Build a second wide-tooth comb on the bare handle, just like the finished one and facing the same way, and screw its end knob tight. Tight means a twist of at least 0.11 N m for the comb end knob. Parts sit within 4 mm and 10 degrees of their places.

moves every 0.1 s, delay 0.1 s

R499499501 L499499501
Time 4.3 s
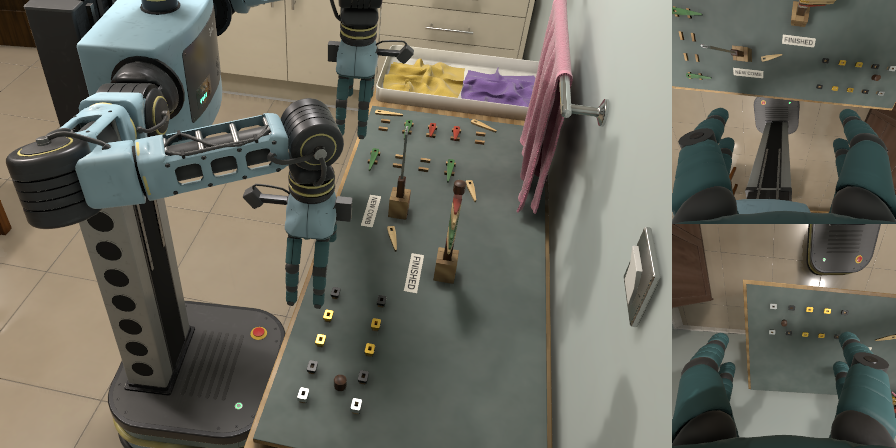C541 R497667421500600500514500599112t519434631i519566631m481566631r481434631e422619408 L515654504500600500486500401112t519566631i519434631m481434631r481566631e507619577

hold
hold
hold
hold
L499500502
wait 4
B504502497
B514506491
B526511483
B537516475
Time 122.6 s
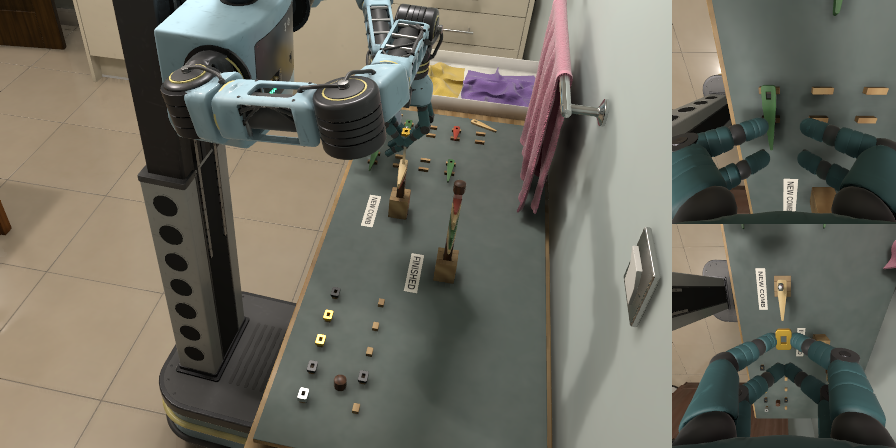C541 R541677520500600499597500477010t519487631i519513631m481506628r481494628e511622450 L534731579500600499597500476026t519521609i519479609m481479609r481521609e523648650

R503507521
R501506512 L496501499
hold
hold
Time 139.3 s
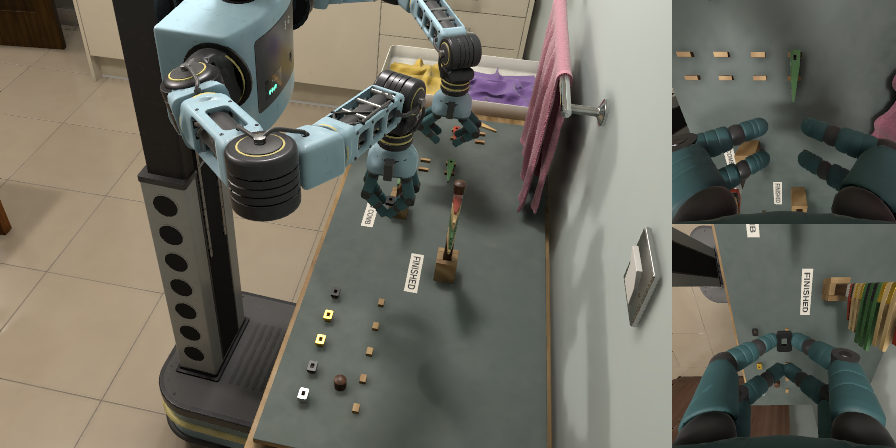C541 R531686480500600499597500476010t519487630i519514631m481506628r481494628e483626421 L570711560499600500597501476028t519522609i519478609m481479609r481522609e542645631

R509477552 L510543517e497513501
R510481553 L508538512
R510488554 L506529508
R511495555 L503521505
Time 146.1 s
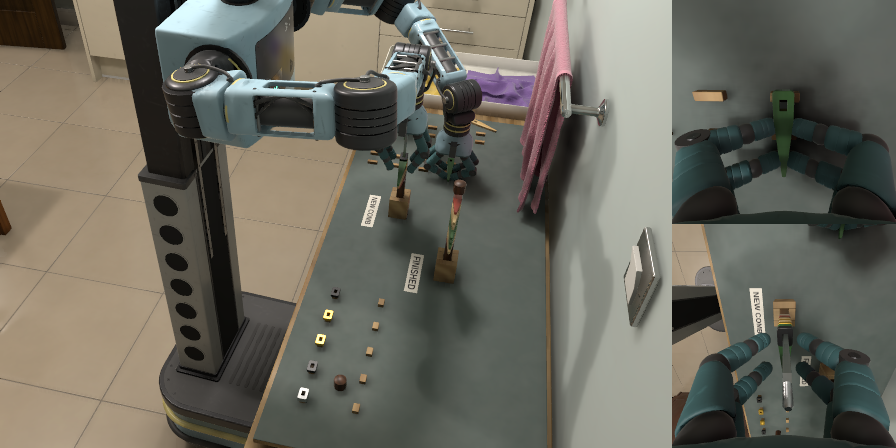C541 R541699528501600500597499477026t519479631i519521631m481521631r481479631e515627458 L576739568500600500597500477009t519512608i519487609m481491608r481509608e541655629

R489493459 L499475500
R488497457e480495464 L498471500
R488502457 L497466498
R487506455 L495460495
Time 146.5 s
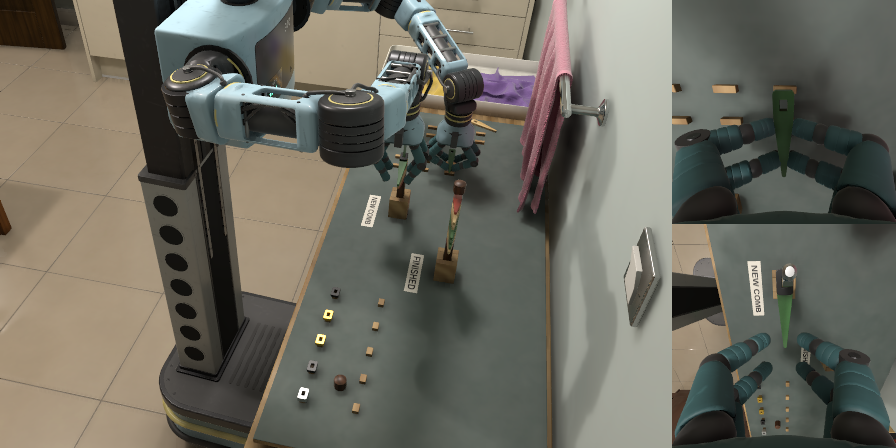C541 R538697515501600500597499477026t519479631i519521631m481521631r481479631e509626445 L576732568500600500597500477009t519512608i519487609m481491608r481509608e540652631

R486510455 L492455490500501500500e502483502
R485514455 L489452485
R484516457 L486451481
R484517458 L484452480
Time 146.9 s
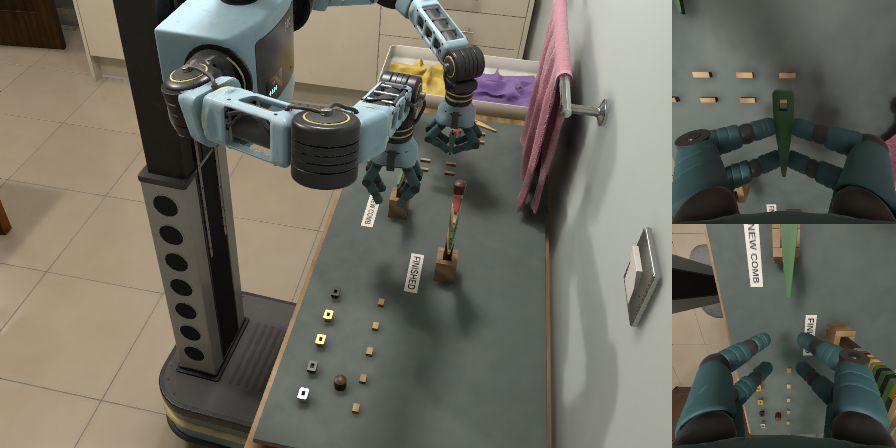C541 R534700500501600500597499477026t519479631i519521631m481521631r481479631e500626433 L574717565501600500597499476009t519512608i519487609m481491608r481509608e540647633

R484516458 L483453480
R484516458 L483453480500501501500
R484517457 L483453480
R484517457e463507479 L483453480
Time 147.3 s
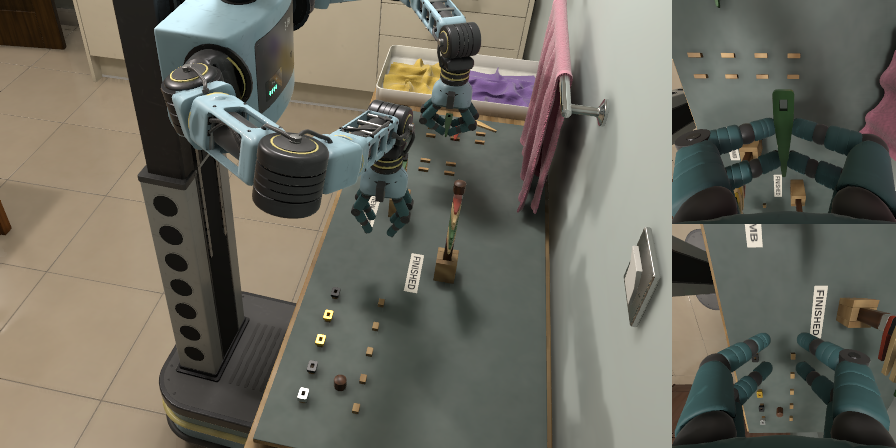C541 R528706485501600500597499477026t519479631i519521631m481521631r481479631e488630423 L568701559501600500597499476009t519512608i519487609m481491608r481509608e542643631

R484517458 L482456479e511483484
R484516458 L481460477
R483514458 L478468473
R482512457 L475478468
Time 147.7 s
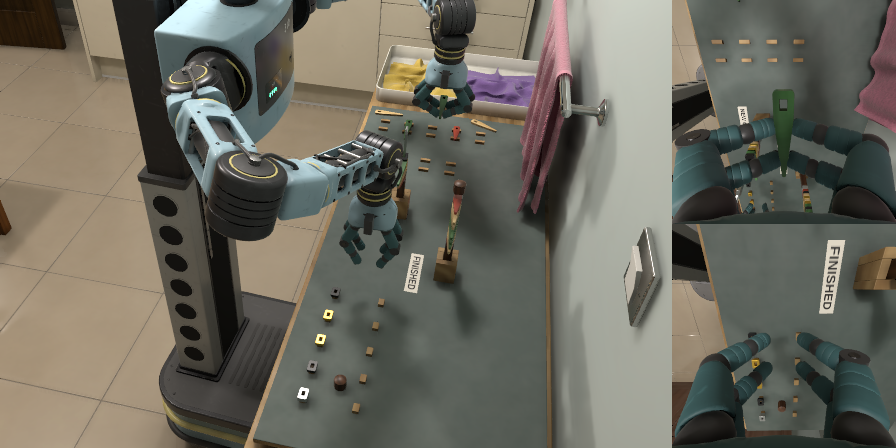C541 R522712471501600500597499477026t519479631i519521631m481521631r481479631e474632416 L562686552500600500597500475009t519512608i519487609m481491608r481509608e545637626

R481509456 L472488464
R480507457 L470495461
R480506458 L467499459
R480505459 L466502458
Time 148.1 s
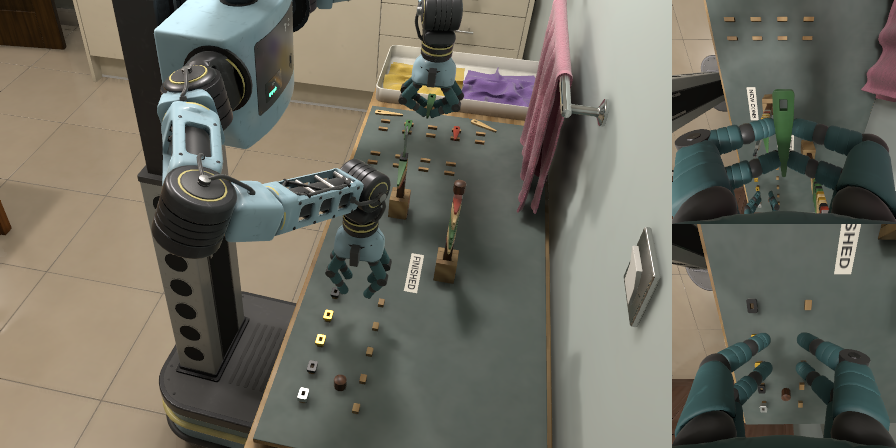C541 R516715456501600500597499477026t519479631i519521631m481521631r481479631e457636412 L553680540500600500597500475009t519512608i519487609m481491608r481509608e550635616

R480504458 L471505464499501500500
R480503457 L478507473
R479504457 L485509483
R479505457 L490510490
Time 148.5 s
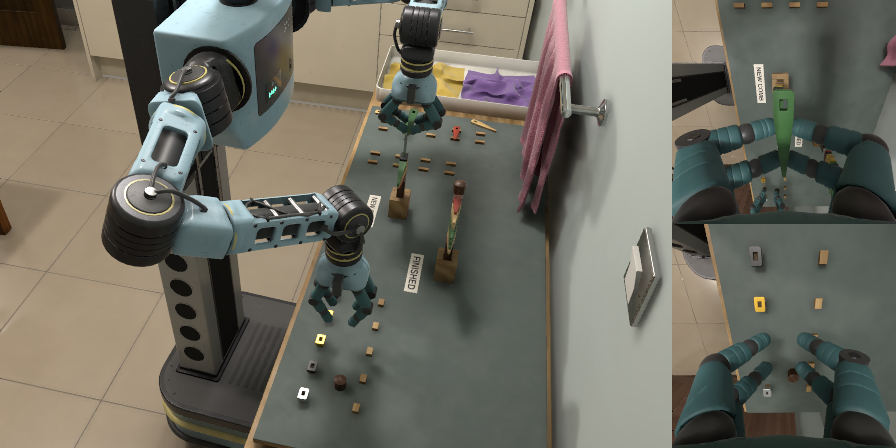C541 R509717441501600500597499477026t519479631i519521631m481521631r481479631e441639413 L543682527500600501597500475009t519512608i519487609m481491608r481509608e553635602

R478508460 L495508495
R478511464 L498504499
R480515474
R483517483
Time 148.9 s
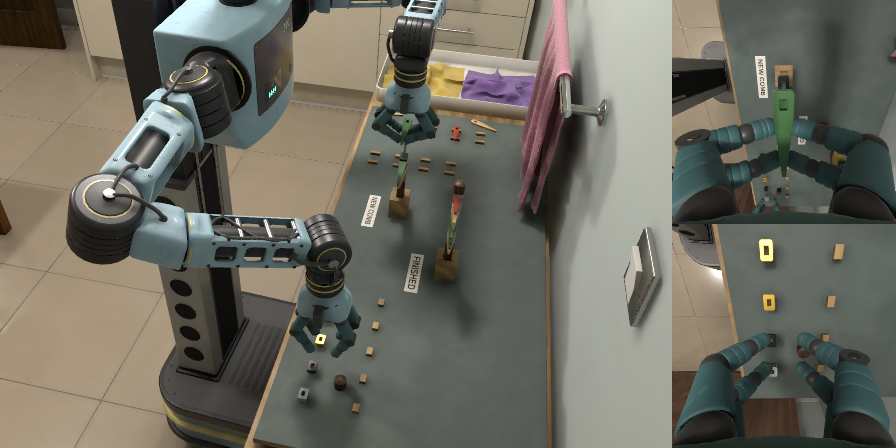C541 R501720427501600500597499477026t519479631i519521631m481521631r481479631e429641416 L541684524500600500597500475009t519512608i519487609m481491608r481509608e553636599

R487516490
R490513494
hold
R497503500
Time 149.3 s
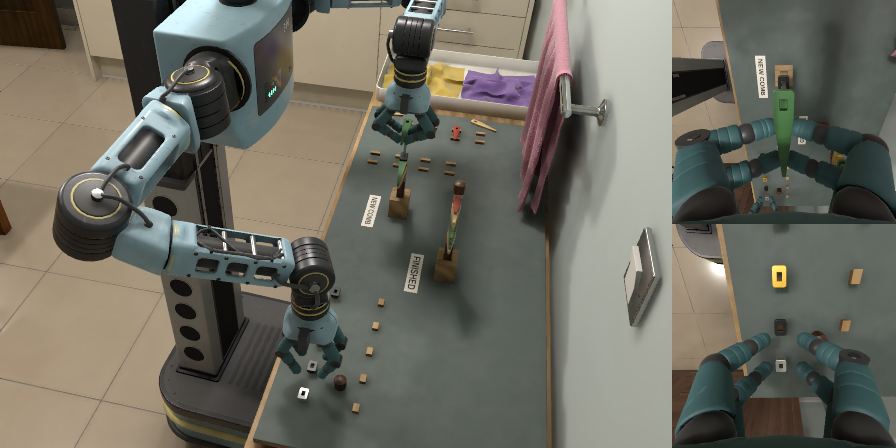C541 R496726422501600500597499477026t519479631i519521631m481521631r481479631e425641417 L541684524500600500597500475009t519512608i519487609m481491608r481509608e553636600

hold
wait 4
R500499502 L499500502
R500499503 L500500503
hold
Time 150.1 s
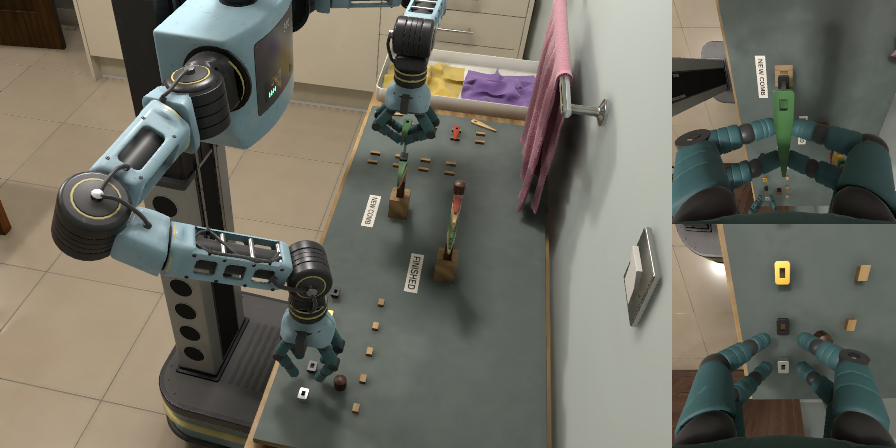C541 R496727422501600500597499477026t519479631i519521631m481521631r481479631e425641417 L541684524500600500597500475009t519512608i519487609m481491608r481509608e553636600

hold
hold
hold
L499500501t500495498i500509493
L499501501
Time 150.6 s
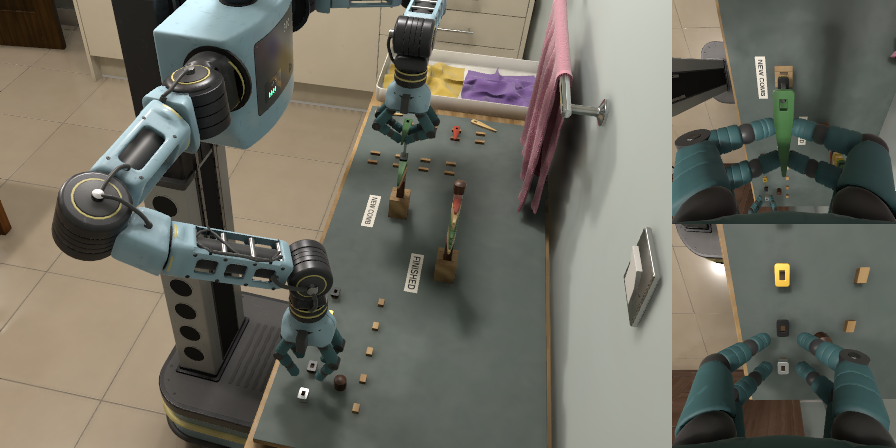C541 R496727422501600500597499477026t519479631i519521631m481521631r481479631e425641417 L541685525500600500597500475009t519512608i519487609m481491608r481509608e553636600

L499503501
L499504502
L499505501
L499505501
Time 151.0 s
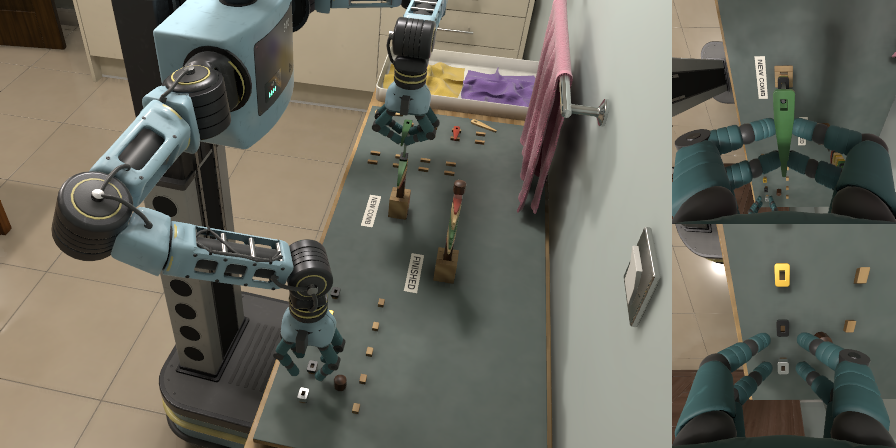C541 R496727422501600500597499477026t519479631i519521631m481521631r481479631e425641417 L541685525500600500597500475009t519512609i519487608m481491608r481509608e553637600

L500506501
L500507501
L500507502
L499508502
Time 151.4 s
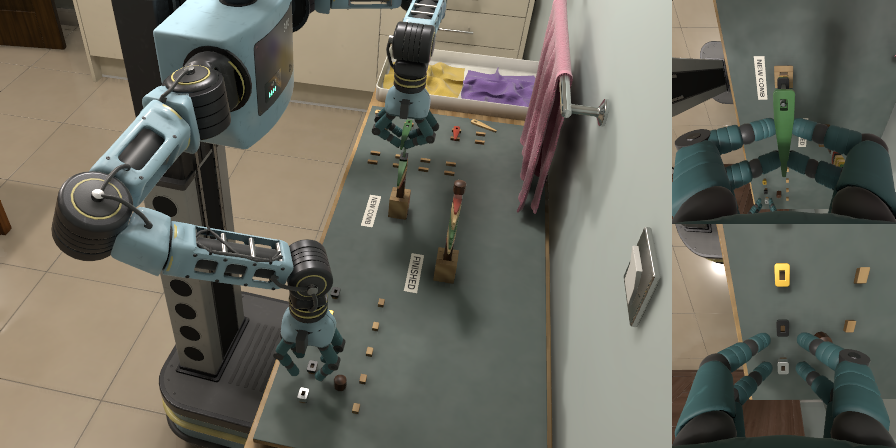C541 R496727422501600500597499477026t519479631i519521631m481521631r481479631e425641417 L541688525500600500597500474009t519512609i519487608m481491608r481509608e553638600

L499508502
L499508501
L499506501
hold
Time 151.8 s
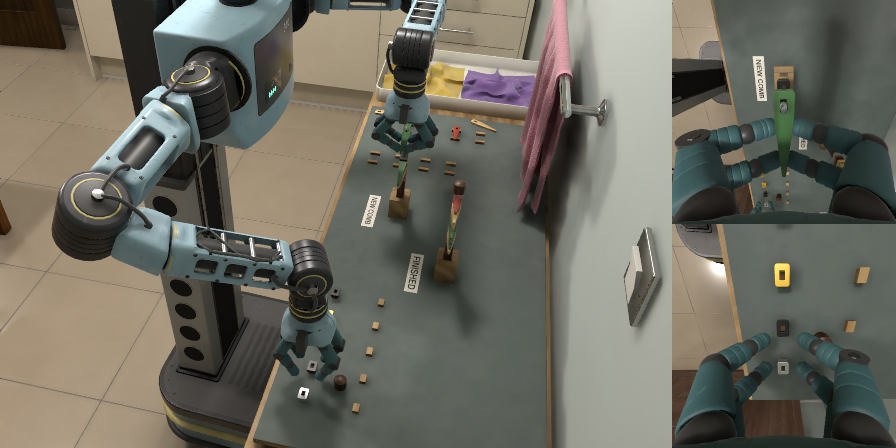C541 R496727422501600500597499477026t519479631i519521631m481521631r481479631e425641417 L541690525500600500597500475009t519512609i519487608m481491608r481509608e553639600

hold
hold
R499503501r500501499 L500504502
R499507501t500503500i500495499m500494499r500507498 L500508501
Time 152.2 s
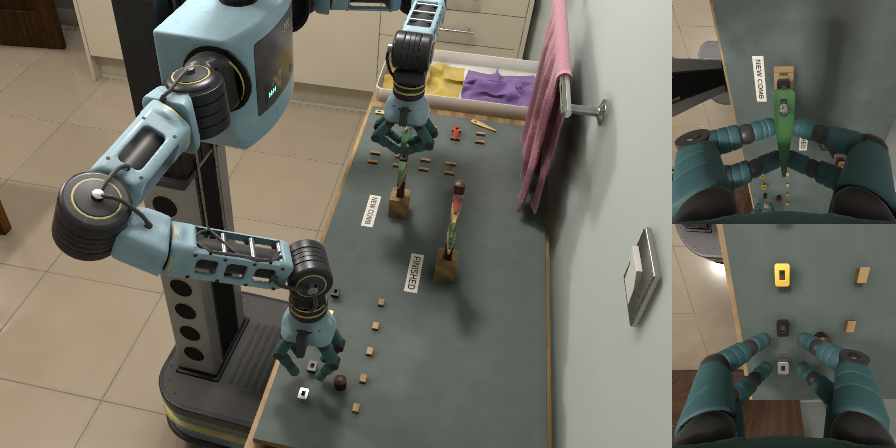C541 R496727422501600500597499477026t519479631i519521631m481521631r481479631e425641417 L541691525500600500597500475009t519512609i519487608m481491608r481509608e553639600

R499511501t500502500i500498500m500498500r500502500 L499513501
R499513502t500504499i500494498m500493498r500507498 L499515501
R498514502t500499501i500501501m500501501r500499501 L499516502
R498514502t500499501i500501501r500498501 L499516502
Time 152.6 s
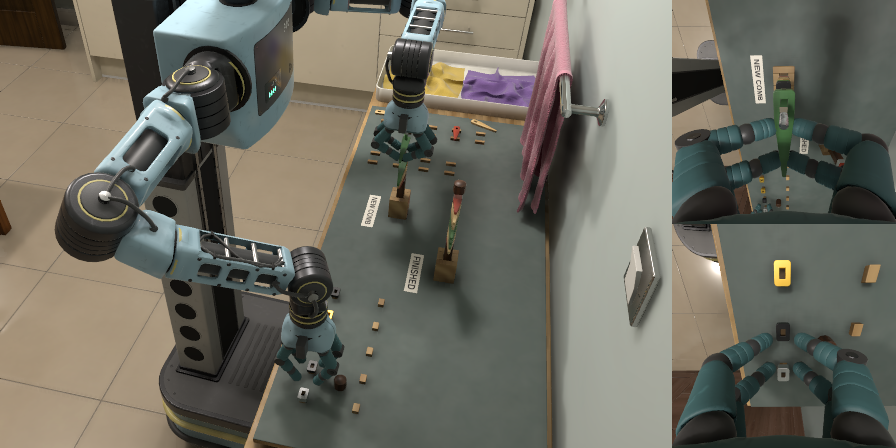C541 R496731422500600500597500477020t519482630i519518630m481517630r481484630e427641416 L541696525500600500597500475009t519512609i519487608m481491608r481509608e553641600

R499511502500500501500t500499501m500503501 L499517502
R499508502 L499517502
L500514502
L500509501
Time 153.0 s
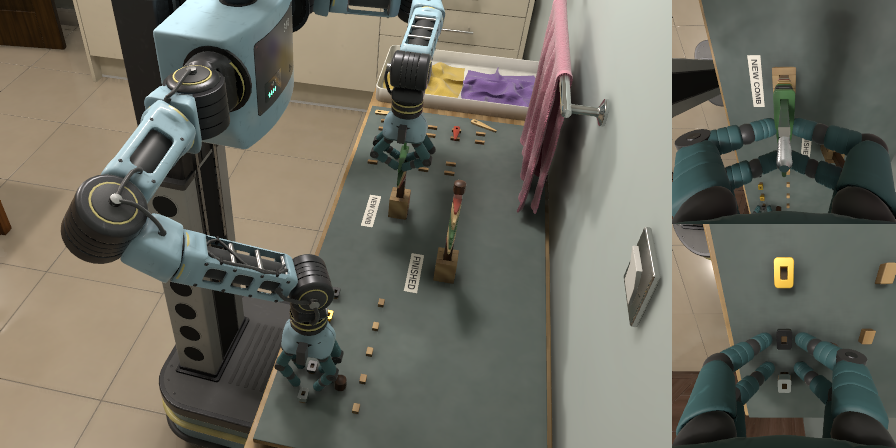C541 R496735423499600500597501477023t519480631i519519631m481519631r481481631e430641415 L541702525500600500597500475009t519512609i519487608m481491608r481509608e553644601

Lt500494496i500508495
L499502501
hold
Rt500505500i500495500m500495500r500505500
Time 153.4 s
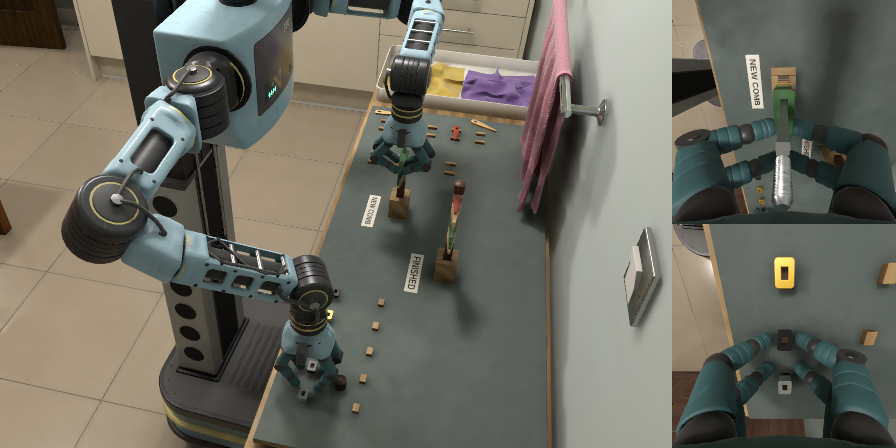C541 R495735423499600500597501477023t519480631i519519631m481520631r481481631e430641415 L541704525500600500597500475009t519512609i519487608m481491608r481509608e553645601

hold
Rt500506500i500495500m500495500r500506500
Rt500505500i500495500m500495500r500505500
Rt500503498i500495498m500496498r500504498
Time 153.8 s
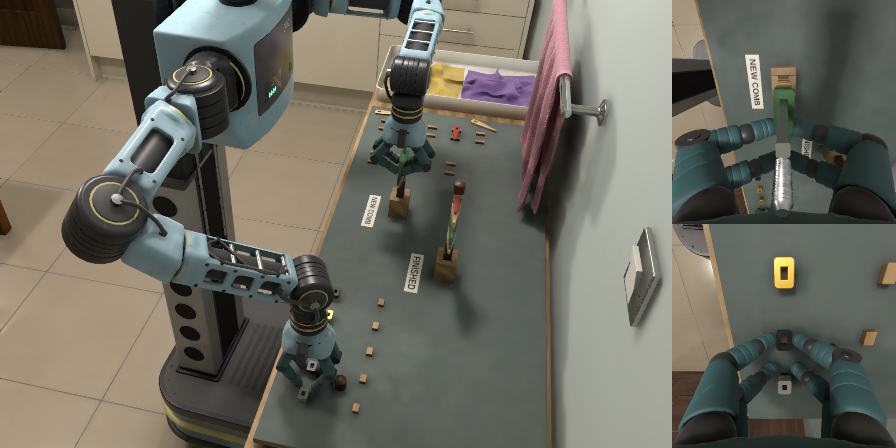C541 R496735423499600500597501477014t519485631i519516631m481515631r481486631e430641415 L541704525500600500597500475009t519512609i519487608m481491608r481509608e553645601

Rt500507497i500488495m500490496r500510495
Rt500511494i500481491m500484492r500516492
Rt500512495i500481491m500485493r500515493
Rt500513495 Lt500497498i500504497m500504497r500496497
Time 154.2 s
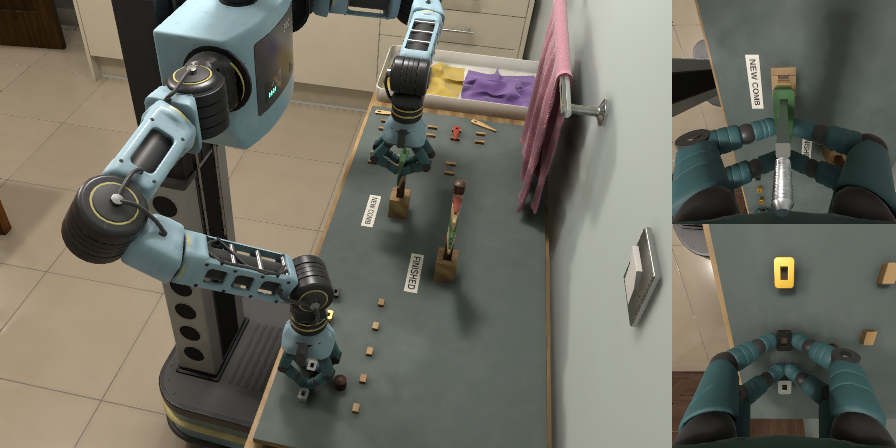C541 R496735423499600500597501477010t519487630i519514631m481506628r481495628e430641415 L541704525500600500597500475009t519512609i519487608m481491608r481509608e553645601

Rt500512495i500481491 Lt500501500i500500499m500499500r500500501
Lt500502500i500498500m500498500r500502500
Lt500504500i500496500m500496500r500504500
Lt500509500i500491500m500489500r500511499
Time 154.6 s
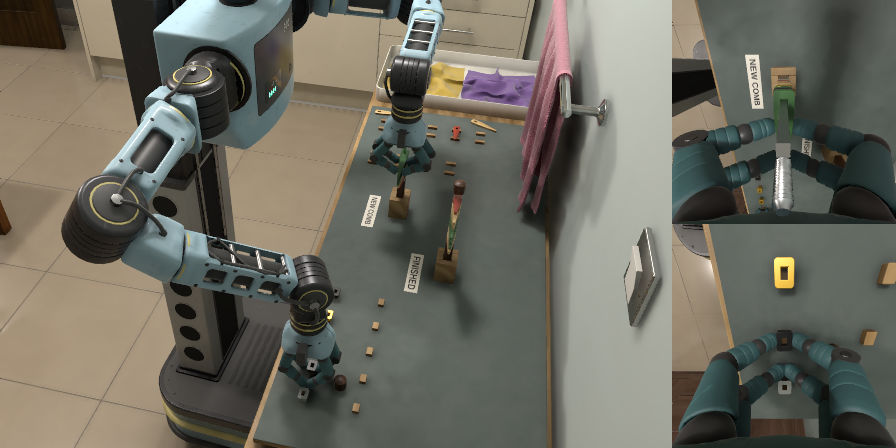C541 R495735423499600500597501477010t519487630i519514631m481506628r481495628e430641415 L541704525500600500597500475013t519514609i519485609m481489608r481511609e553645601

Lt500509500i500491500m500489500r500512500
Lt500505500i500496501m500492501r500508501
hold
hold
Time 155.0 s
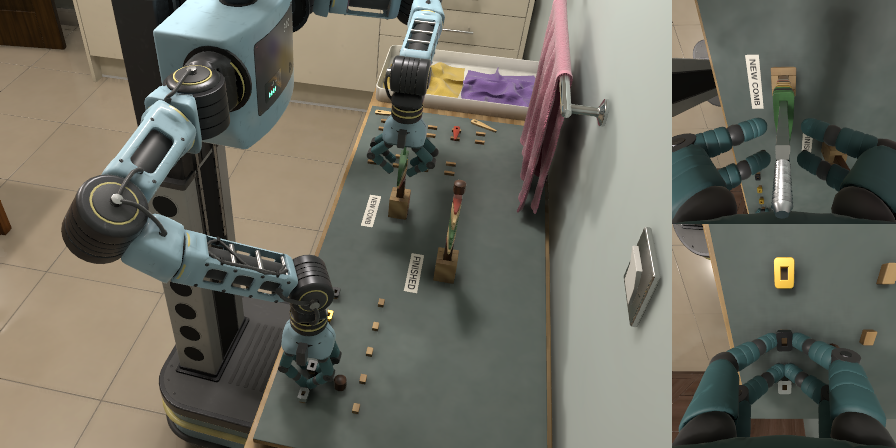C541 R496735423499600500597501477010t519487630i519514631m481506628r481495628e430641415 L541704525500600500597500475029t519522609i519478609m481479609r481521609e553645601

hold
hold
hold
hold
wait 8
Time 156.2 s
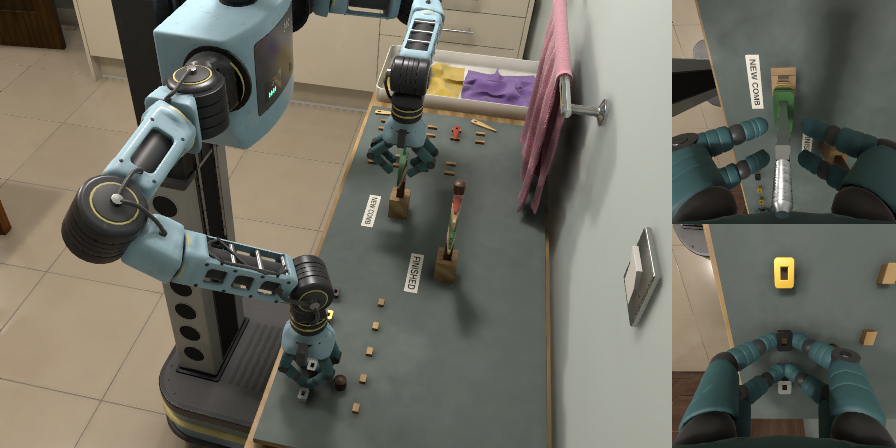C541 R496735423499600500597501477010t519487630i519514631m481506628r481495628e430641415 L541704525500600500597500475028t519522609i519478609m481478609r481522609e553645601

hold
hold
hold
hold
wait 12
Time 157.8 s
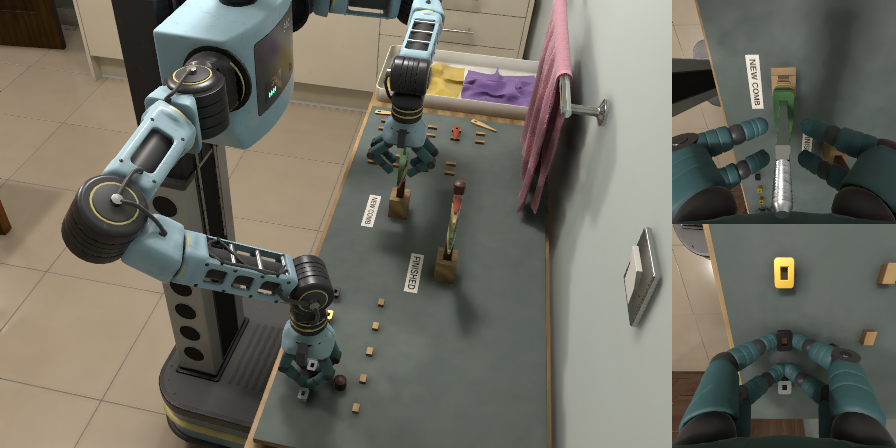C541 R496735423499600500597501477010t519487630i519514631m481506628r481495628e430641415 L541704525500600500597500475028t519522609i519478609m481478609r481522609e553645601

hold
Rt500511496i500480491
hold
hold
hold
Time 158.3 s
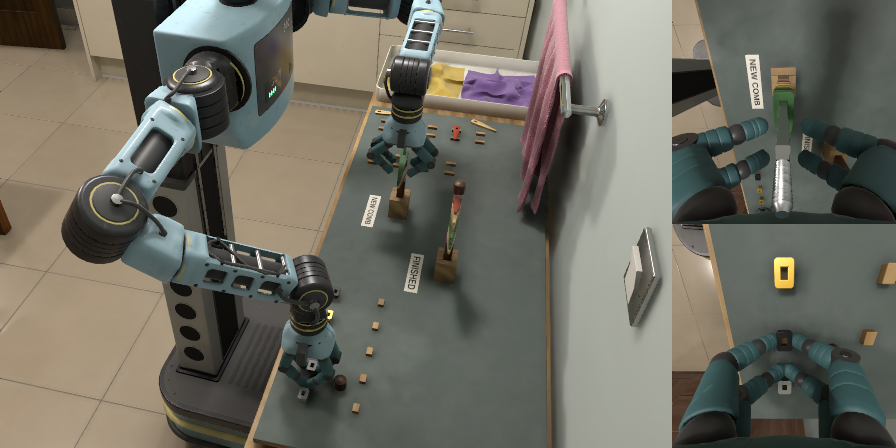C541 R496735423499600500597501477010t519487630i519514631m481506628r481495628e430641415 L541704525500600500597500475028t519522609i519478609m481478609r481522609e553645601

hold
hold
hold
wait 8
R500496501 L499490501
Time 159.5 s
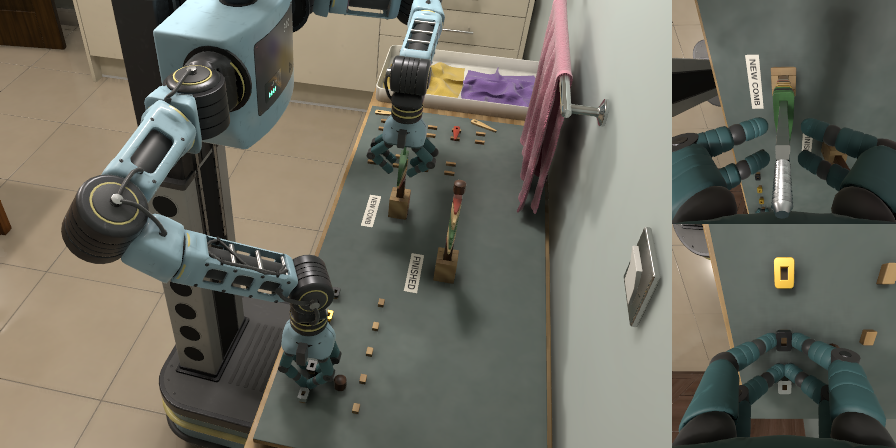C541 R496735423499600500597501477010t519487631i519513631m481506628r481495628e430641415 L541704525500600500597500475028t519522609i519478609m481478609r481522609e553645601

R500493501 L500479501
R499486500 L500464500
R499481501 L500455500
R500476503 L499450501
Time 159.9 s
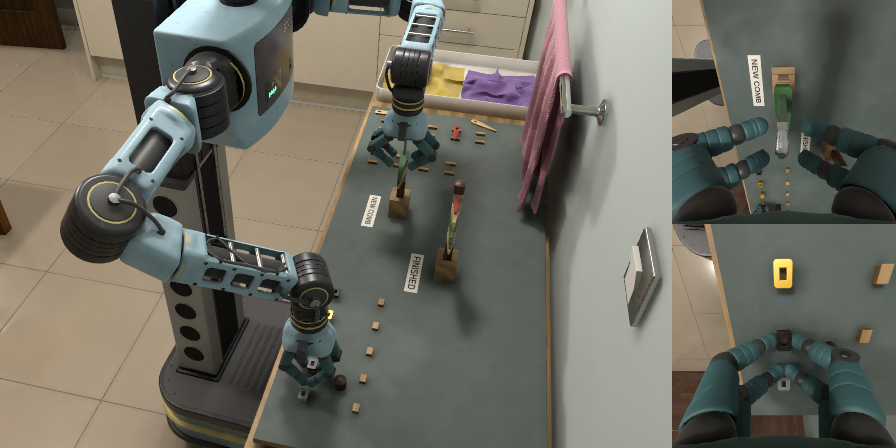C541 R496733423499600500597500477010t519487631i519513631m481506628r481495628e429641416 L541698525500600500597500475028t519522609i519479609m481478609r481522609e553643601

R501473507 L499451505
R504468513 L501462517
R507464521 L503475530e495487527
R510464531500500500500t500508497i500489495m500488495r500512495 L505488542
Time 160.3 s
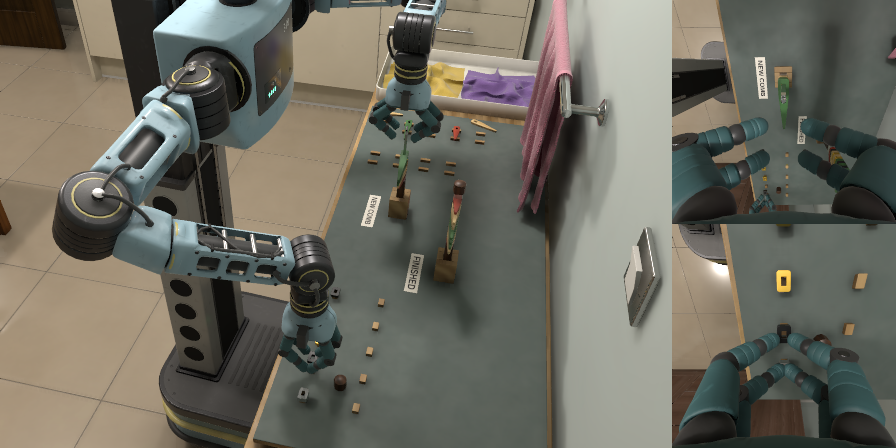C541 R496724424500600500597500477000t519493629i519505627m481506628r481495628e425641417 L541682526500600499597499475027t519522609i519479609m481478609r481522609e553636602

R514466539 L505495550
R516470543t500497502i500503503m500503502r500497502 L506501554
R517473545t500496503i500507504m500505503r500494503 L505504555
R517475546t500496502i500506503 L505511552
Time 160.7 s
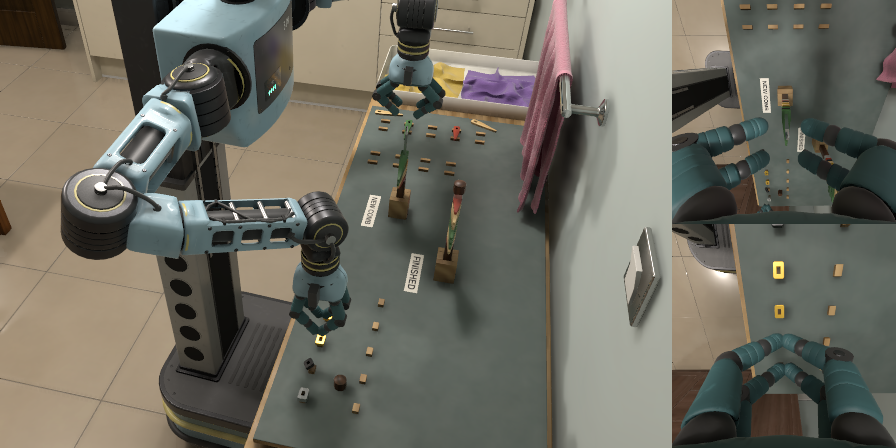C541 R501712436500600499597500477000t519493629i519505628m481507629r481495629e429639415 L544679541500600499597499475027t519522609i519479609m481478609r481522609e549634617

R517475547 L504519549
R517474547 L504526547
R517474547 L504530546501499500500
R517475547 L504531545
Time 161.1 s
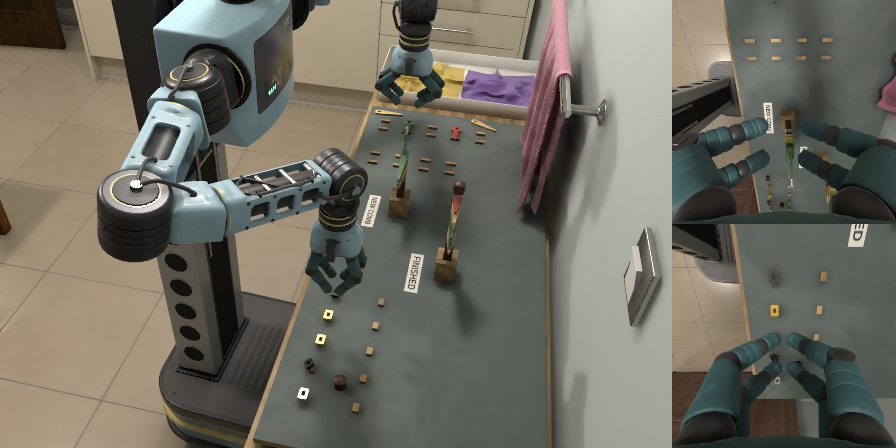C541 R508703451500600499597500477005t519489631i519511631m481511631r481490631e443637412 L546684558500600499597500474027t519522609i519479609m481478609r481522609e540637634

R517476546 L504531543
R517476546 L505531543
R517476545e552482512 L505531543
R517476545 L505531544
